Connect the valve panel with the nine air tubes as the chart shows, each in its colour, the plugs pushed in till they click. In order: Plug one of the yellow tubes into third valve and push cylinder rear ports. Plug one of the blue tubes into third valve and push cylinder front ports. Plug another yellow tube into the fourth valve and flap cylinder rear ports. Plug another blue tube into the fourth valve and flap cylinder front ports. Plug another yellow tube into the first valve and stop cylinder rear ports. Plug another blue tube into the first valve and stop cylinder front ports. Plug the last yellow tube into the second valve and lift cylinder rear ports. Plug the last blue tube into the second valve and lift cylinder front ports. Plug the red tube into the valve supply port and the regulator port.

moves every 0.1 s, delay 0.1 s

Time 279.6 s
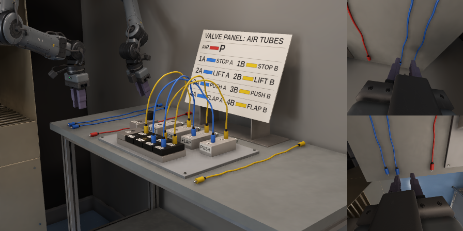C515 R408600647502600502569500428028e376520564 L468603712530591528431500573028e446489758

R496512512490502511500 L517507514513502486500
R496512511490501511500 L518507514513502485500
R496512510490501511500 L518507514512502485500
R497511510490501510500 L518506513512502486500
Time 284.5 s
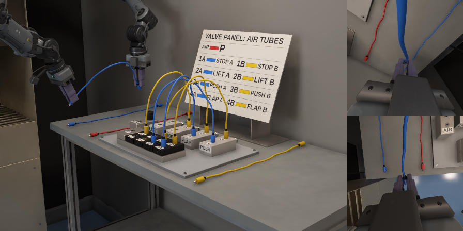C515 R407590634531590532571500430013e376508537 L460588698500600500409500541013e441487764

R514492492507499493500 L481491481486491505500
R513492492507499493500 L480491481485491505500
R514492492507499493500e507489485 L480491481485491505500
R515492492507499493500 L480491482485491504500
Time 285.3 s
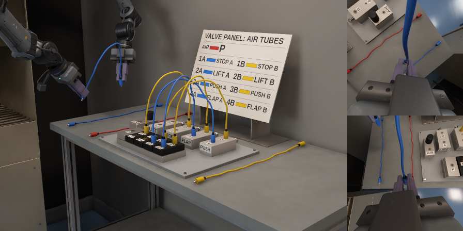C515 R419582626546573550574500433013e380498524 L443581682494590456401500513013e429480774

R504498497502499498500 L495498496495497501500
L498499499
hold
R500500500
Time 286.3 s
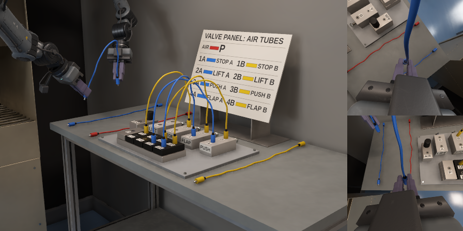C515 R421582624547571553575500434013e381497521 L442580679495587451400500509013e426479775

B531466512
B537460514
B540457516
B540457516
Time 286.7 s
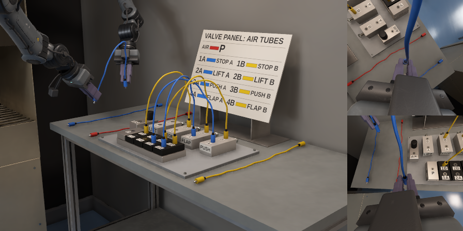C515 R434582608545571555578500437013e396497505 L453580663497587450400500506013e433479761

B537460515
B531466512
B523474509
B514484506
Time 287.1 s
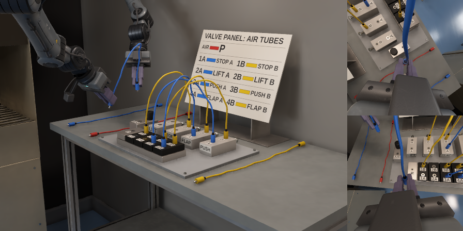C515 R449581591542571557580500440013e416497486 L465580647499587450400500501013e441479743

B506494503
hold
hold
hold
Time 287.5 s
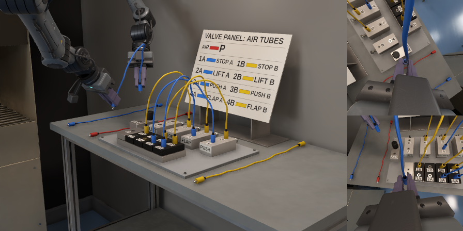C515 R451581589542571557581500441013e421497482 L467580645500587450400500501013e443479739

hold
hold
R502502498502502498500 L507502493499495500500
R505504496504503497500 L514504484498490500500
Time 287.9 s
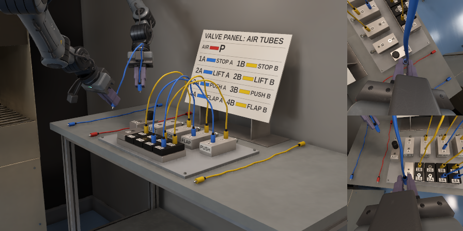C515 R451582589542570557580500441013e421497482 L467580645500587450400500500013e443479739

R507506493506504495500 L519506477498486500500
R509507492508506494500 L524508473497483499500
R509509491508507493500 L525511472497481499500
R510509491508507492500 L525513471497481499500
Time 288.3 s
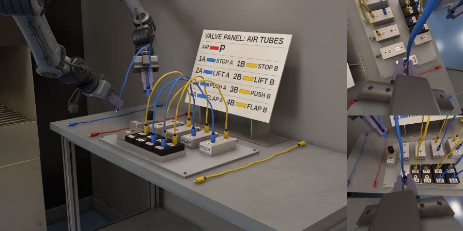C515 R455584586552561560576501435013e419497483 L476583634512585448403500477013e443486734

R510509491508507492500 L526515470497481498500
R510510492508507492500 L526518470497481498500
R508510494508506492500 L527520468497482498500
R507509497507506492500 L528521467497483498500
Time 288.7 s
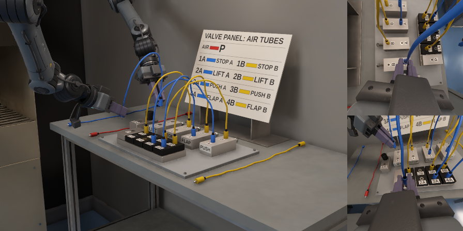C515 R459589582564546561569500427013e415501487 L488590621528582450413500451013e441499723

R505507499505504494500 L524517472498486498500
R502505501503503496500 L517512480499491499500
L510506489500495499500
hold
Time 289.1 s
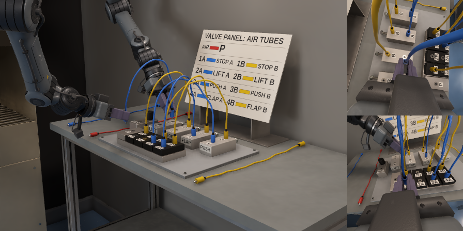C515 R461591582571536560564500424013e412506494 L497597610538580454423500436013e441510709

R501500500
hold
hold
hold
hold
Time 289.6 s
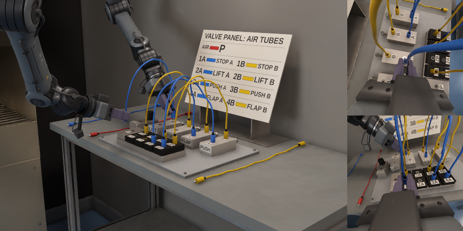C515 R461591582571536560564500423013e412507494 L497597610539580454424500435013e441511707

L500500501
hold
hold
hold
R505507505 L502504497
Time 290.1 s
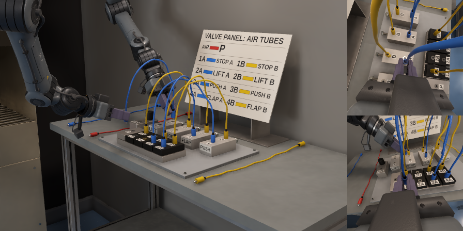C515 R461591582571536560564500423013e412507494 L497597610539580454424500435013e441511707

R511514510 L504509494
R514516512 L505510494
R512516510500500500500 L505510495
R508514507 L503509495
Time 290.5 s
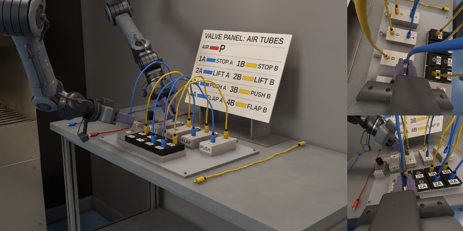C515 R465596585571536560564500423013e413510499 L499600608539580454424500435013e442512704

R505511504 L502507497
R502508502 L501505499e505500498
R501506500 L501505501500500501500e505500499
R500507500 L500506501
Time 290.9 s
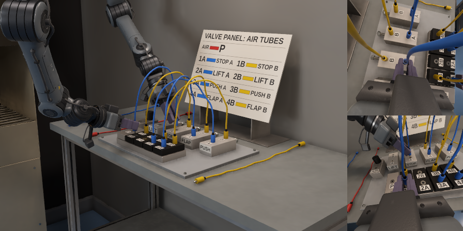C515 R467601587571536560564500424013e414513505 L500603607539580454424500435013e443513702

R499508500 L498508500
hold
R499503499 L499503501
hold
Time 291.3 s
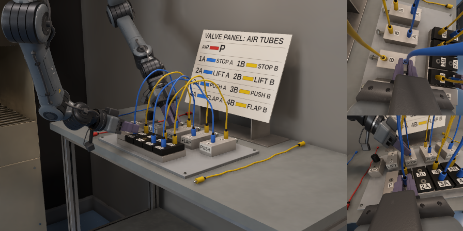C515 R467604588572535560564500423013e414514507 L500605607539580454424499435013e443514701

hold
hold
R498505499499500502500 L498505502502500501500
R497508498498500502500 L498508503
R497509498 L497510503502500501500
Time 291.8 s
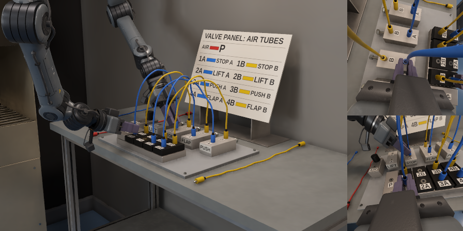C515 R467604588571535560564500423013e414514507 L500606607539580454424500435013e443514701

R497510497498500502500 L497511504
R497509498
hold
R498504498499500501500 L499504502501500501500
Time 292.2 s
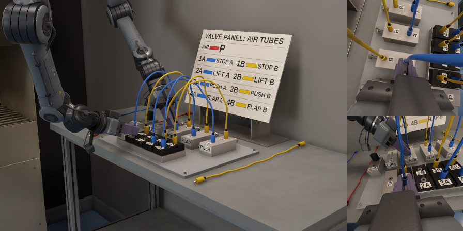C515 R467605588571535560564500424013e413515508 L500607607539580454424500436013e443514700

R499502499 L500501501501500500500
R499501499499500501500
hold
L500501501500500500500
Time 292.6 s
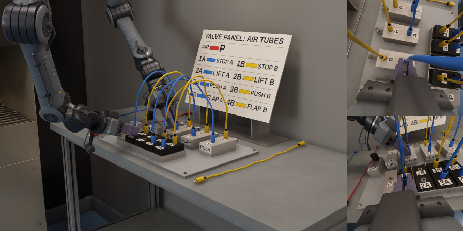C515 R467605588571536560564500424013e413515508 L500607607538580454423500436013e443514700

hold
hold
R499501499500500500515 L500501501500500500515
hold
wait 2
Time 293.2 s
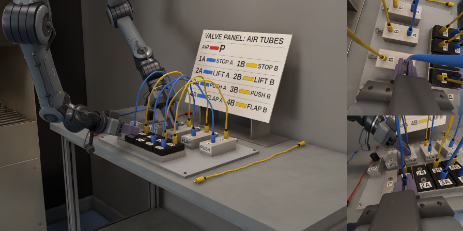C515 R467605588571535560564500424013e413515508 L500607607538580453423499436013e443514700

hold
hold
R499499500 L499498500
R493496495 L495490506
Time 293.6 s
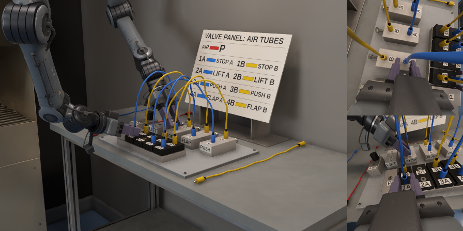C515 R467606587571536560564500424028e413515508 L500608607538580454423500436028e443514700

R486493489e497493488 L490481512
R480489484 L487471518500502500500
R479486481499500500500 L486463520500504500500
R482484485498500502500 L487459520500507500500
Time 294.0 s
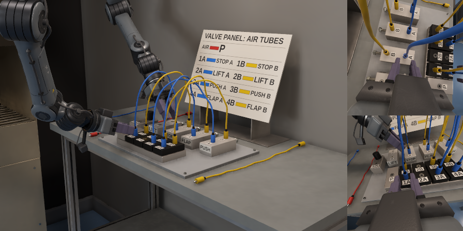C515 R462603583571536560564500424028e412512503 L496599612538580453423500437028e441510708

R488484491498500503500 L490457518500509500500
R492483497497499504500 L494455517500511500500e510470533
R491482504496499505500 L495455515499513500500
R486481514495498505500 L498457511499515500500
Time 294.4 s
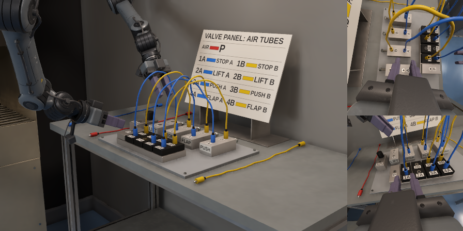C515 R455595578569542559565500424028e410505493 L491581620532580449415500447028e442499724

R478480524495496505500 L501460507499517500500
R475480529495495506500 L503462504500518500500
R475481531495495505500 L504464503500517500500
R474481532496495505500e496504506 L505464502500517500500
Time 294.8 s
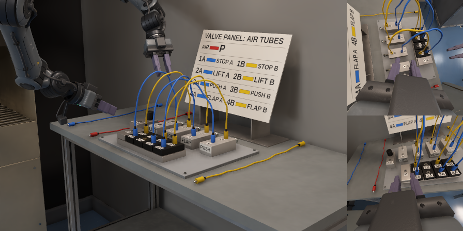C515 R447587587562552559569500427028e409502490 L491563624519579442405500469028e449488732

R474481531496496505500e496505508 L504465503500517501500
R480485524496497504500 L504472502500514501500
R485489518497497503500 L503480502500510501500
R492495509 L501490501500506500500
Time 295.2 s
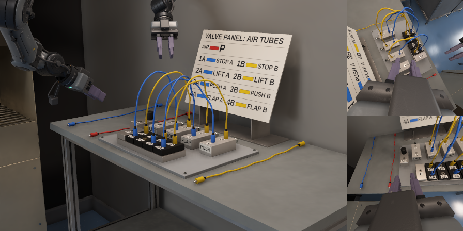C515 R436579600555560559573500432028e407504493 L492548625505579439400500492028e457481733

L501497500
R500500500
hold
hold
B503497499
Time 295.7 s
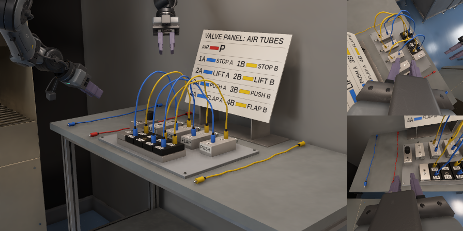C515 R434578602553561559574500433028e406505494 L493546625502579439400500497028e458480733

B509491499
B516484498
B523477497
B529471496
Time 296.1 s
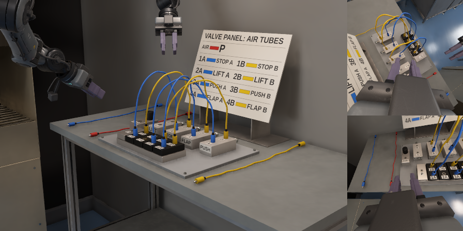C515 R438578599553561558574500432028e409505490 L496546621502579439400500497028e462480729

B534466495
B538462494
B542458494
B544455494
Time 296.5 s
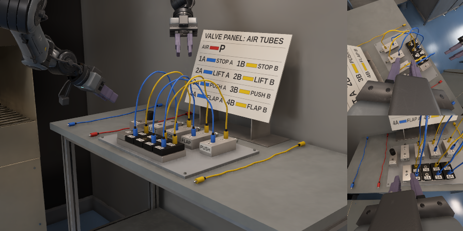C515 R451578583554561558573500431028e421505475 L510546605501579439400500499028e478480713

B546452494
B548451493
B548451493
B547453493
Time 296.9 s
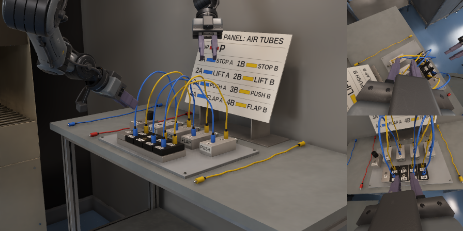C515 R470578560555561557571500430028e437505453 L529546581500579439400500501028e499480690

L499500500 B545454494
B543457494
B540460494
B535465495
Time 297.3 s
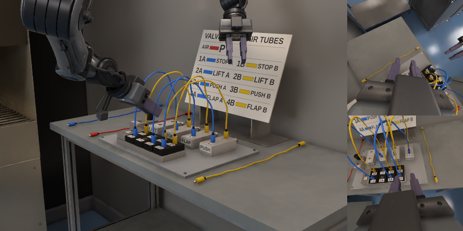C515 R488578537557561555570500428028e453505431 L547545557498579439400500503028e519480667

B530470496
B524475496
B518481497
B512488498
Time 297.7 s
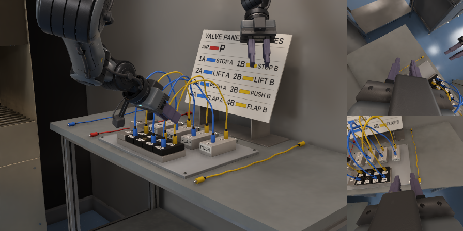C515 R500578522557561555569500428028e463505416 L559545540498579439400500504028e533480651

B506495500
hold
hold
hold
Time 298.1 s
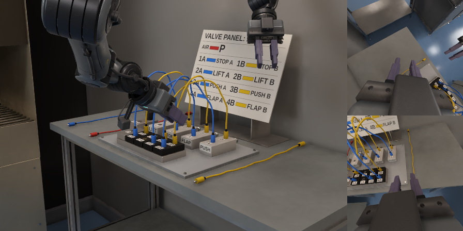C515 R503578518557561555569500427028e466505412 L562545537497579439400500504028e536480647

hold
hold
R503503501497500503500 L505511506504503500500
R506507501495501506500 L510523512508507499500
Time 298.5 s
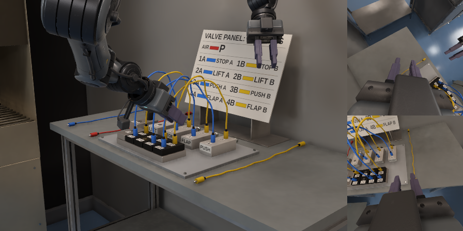C515 R502578518557561555569500427028e466505412 L562545537497579439400500504028e536480647

R509510502493501508500 L516532516511510498500
R508512502491501510500 L518539520513511498500
R510513502490501511500 L518542522514512498500
R509513502490500511500 L518543523515513497500
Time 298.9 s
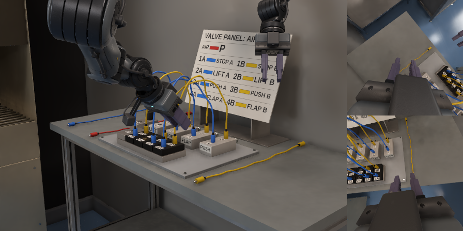C515 R506582519550573547568501426028e468507415 L568559544492588453402500518028e542484641

R510513501490501511500 L519543522514513496500
R510513501490501511500 L518542522514512495500
R509513502490501511500 L517541523514512494500
R509513502490501511500 L517540523514511493500
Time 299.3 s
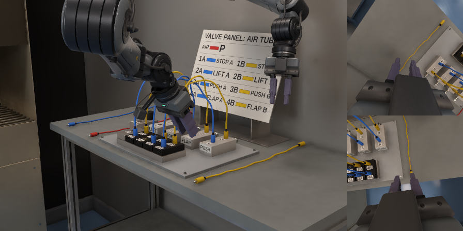C515 R510588520538586534567500425028e471511421 L576578553489596474407500537028e548488632

R509513502491501511500 L516536522515510492500
R508512501491501510500 L516531521515509491500
R507512501491500510500 L515524518515508490500
R507511502491500510500 L512519518516506490500
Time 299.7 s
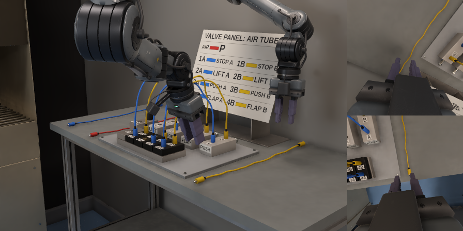C515 R514593520524595520565500424028e474515428 L584594563498600497414500551028e552492624

R506511502491501510500 L512515517516504489500
R506511501492501510500 L511511516515504489500
R505511501492501511500 L511508515515503489500
R504510501491500511500 L511507515515502488500
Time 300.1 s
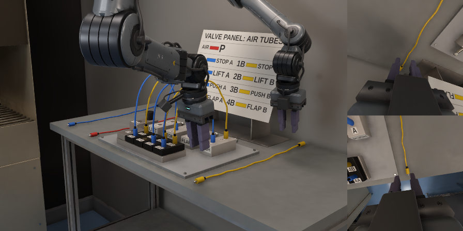C515 R517598521509599507565500424028e474519439 L589601571514597520419500558028e554494618

R505510502491500510500 L511507514515503488500
R505510502492501510500 L510506515515503488500
R504511501492501510500 L510506515515502488500
R504511501491500510500 L510506516515502488500
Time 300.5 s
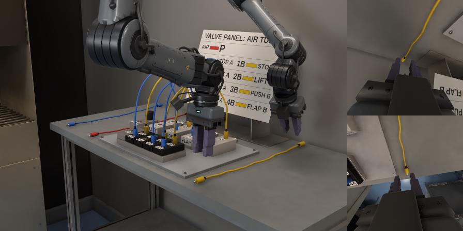C515 R519603522493600495564500423028e475522453 L594604578531586540421500561028e555497612

R504510500491500510500 L510507516515502488500
R504510501492501510500 L510506515514502488500
R503508500493501508500 L508505512512502490500
R503505501495500506500 L506503509508502493500
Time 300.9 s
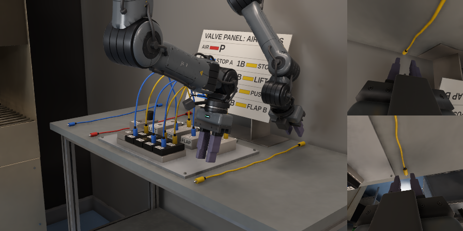C515 R520608522478596482563500423028e481522465 L598607584547568556423500564028e555500602

R501503500 L503501504504501496500
R500501500499500501500
hold
hold
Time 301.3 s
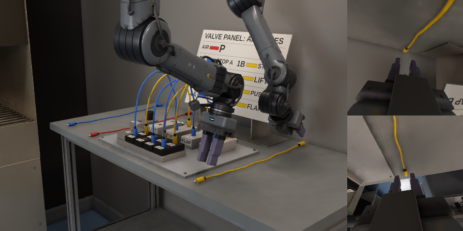C515 R521609522472593477563500423028e485522470 L600608587552560561424500565028e555501598

hold
hold
R497510498 L506510508
R493519496500499500500 L512520515
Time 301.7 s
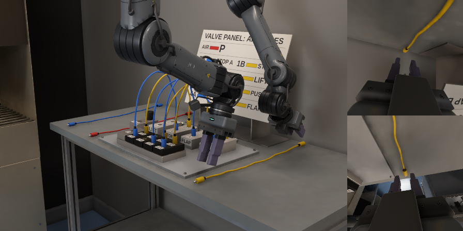C515 R521610522472593477563500423028e485522470 L600608587552560560424500565028e555501598

R492522495 L513522515
R493520495 L510520512500501501500
R496516497 L507516508
R498511498 L505511505
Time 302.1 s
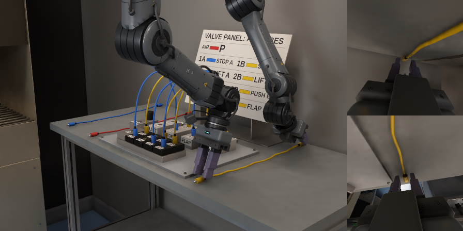C515 R518619520472593477564500423028e485522471 L605617594552560561424499565028e554504591

R499505499
L501502501
hold
R499501500500499500472 L501502501500500500473
hold
